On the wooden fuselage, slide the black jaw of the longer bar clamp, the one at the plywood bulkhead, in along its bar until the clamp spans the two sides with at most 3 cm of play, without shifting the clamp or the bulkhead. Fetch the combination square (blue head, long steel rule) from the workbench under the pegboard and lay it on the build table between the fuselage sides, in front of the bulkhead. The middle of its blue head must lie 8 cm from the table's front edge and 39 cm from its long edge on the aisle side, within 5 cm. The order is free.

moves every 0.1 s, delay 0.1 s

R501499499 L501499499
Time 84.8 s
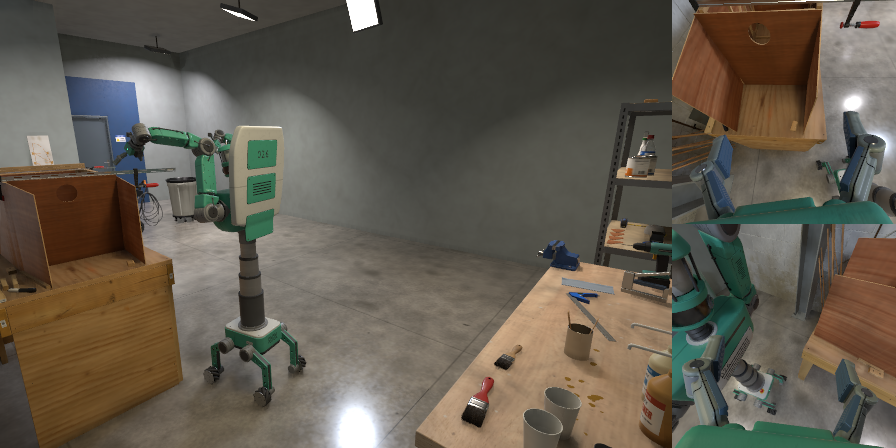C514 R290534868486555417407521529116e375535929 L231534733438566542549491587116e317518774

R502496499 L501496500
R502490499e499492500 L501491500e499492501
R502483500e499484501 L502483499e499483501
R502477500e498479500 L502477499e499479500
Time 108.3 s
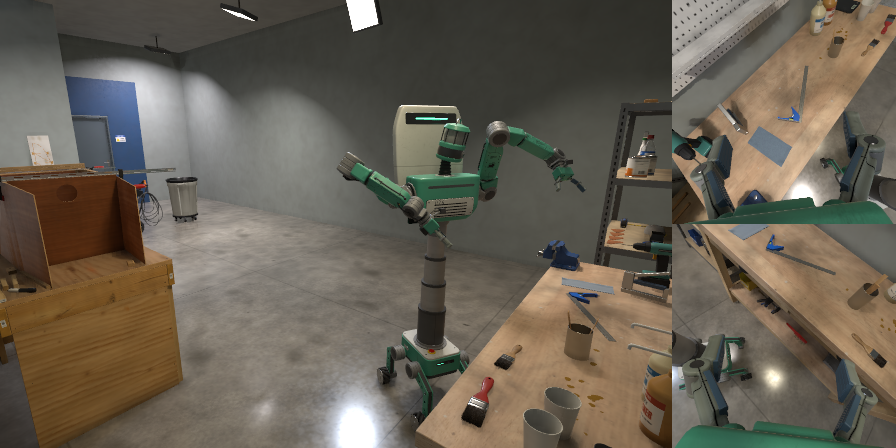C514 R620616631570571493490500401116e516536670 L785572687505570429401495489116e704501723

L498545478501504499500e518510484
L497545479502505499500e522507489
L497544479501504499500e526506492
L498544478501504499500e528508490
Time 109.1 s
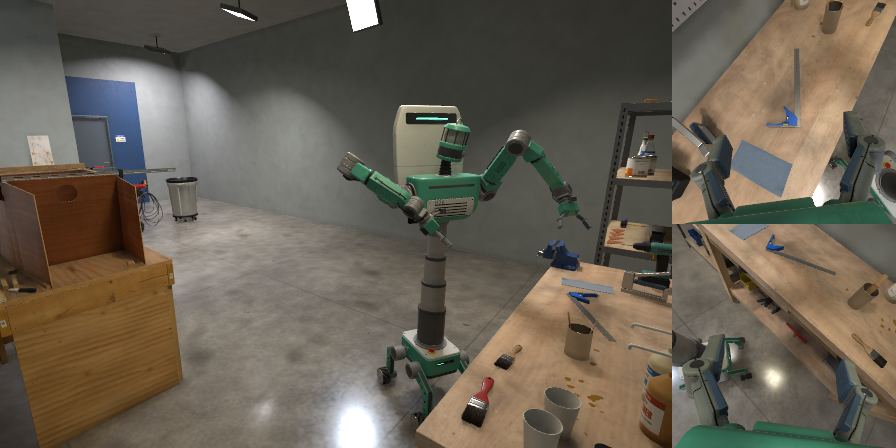C514 R620616631570571493490500401116e516536670 L782613666496573432400498503116e723512709

L498544478501504499500e515533474
L498544478501504499500e514534475
L497545478501504499500e513536477
L498544477501505499500e511538478
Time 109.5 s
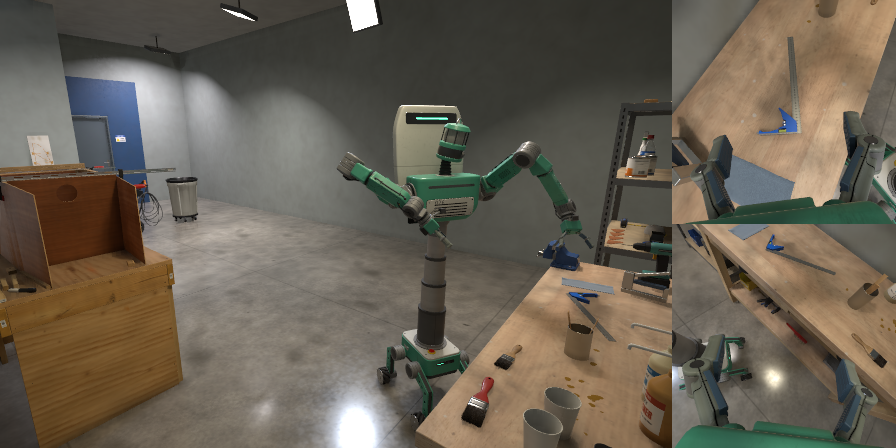C514 R620616631570571493490500401116e516535670 L780633655493575434400499509116e730526697

L498544477501505499500e510539480
L498543478501504499500e509539482
L497541479501504499500e508538485
L498535482500503499500e506534488
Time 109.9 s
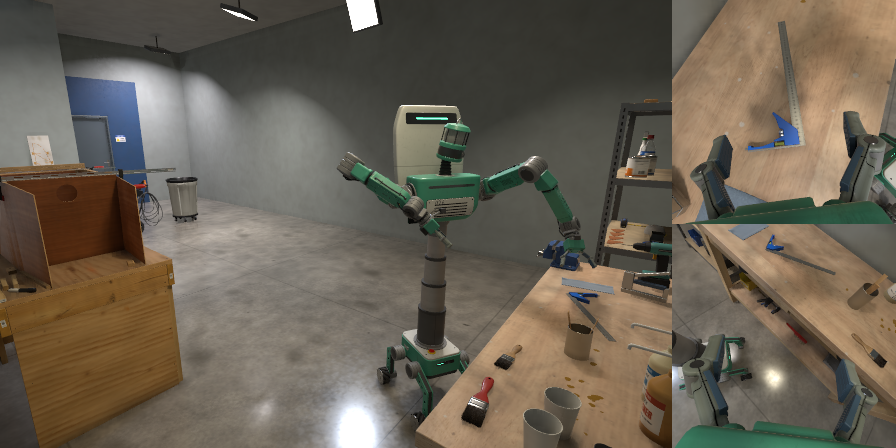C514 R620616631570571493490500401116e516535670 L779654645489576436401499517116e734542689

L499526487500502500500e505527492
L500513494500501500500
hold
L501498501
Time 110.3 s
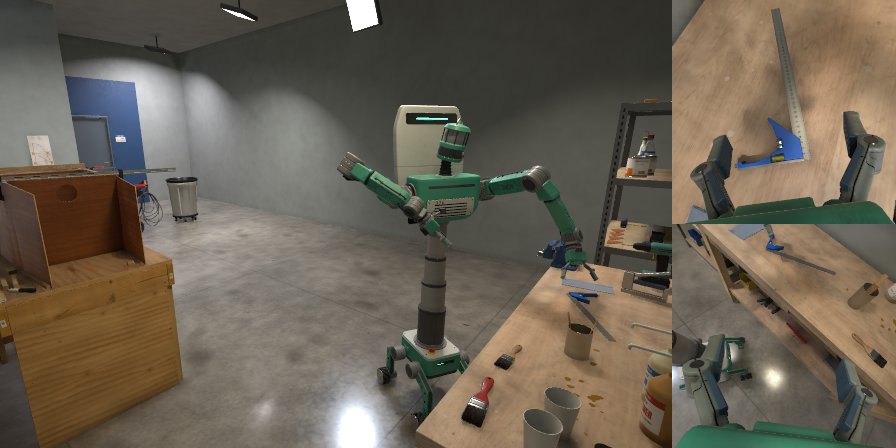C514 R620616631570571493490500401116e516536670 L778664640487577437402500519116e736553685

hold
L500500499500500500460
L495509492500500500460
L490519484500501500460
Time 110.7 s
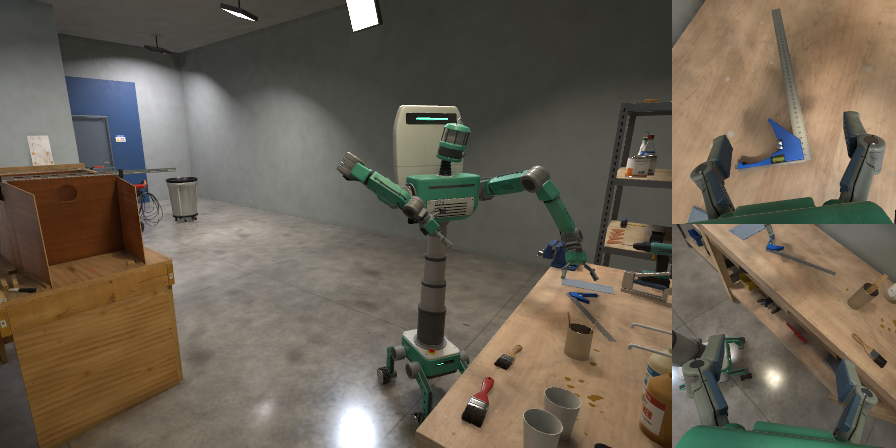C514 R620616631570571493490500401116e516536670 L778664639487577437402500519116e736553685

L487527477
L487531474500500499460e493532491
L490528479500500499460e495530493
L494522486499500500470e499526496
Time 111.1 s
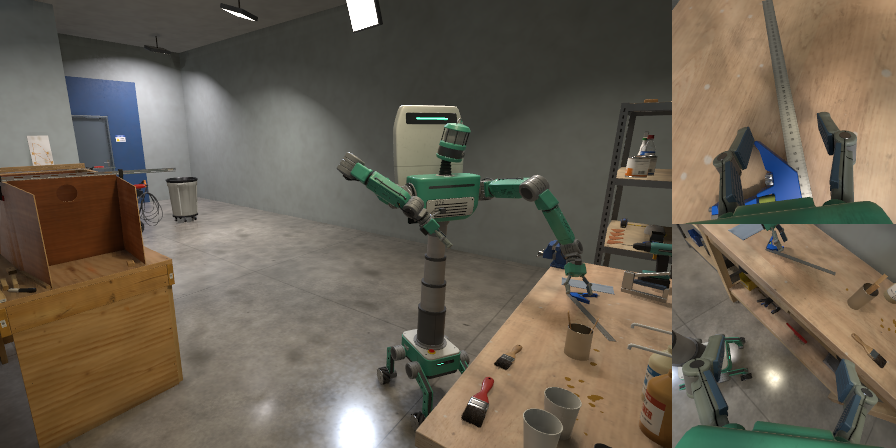C514 R620616631570571493490500401116e516535670 L773675630487577437402500520076e735564682

L498517491
L499513494
L500506497
hold
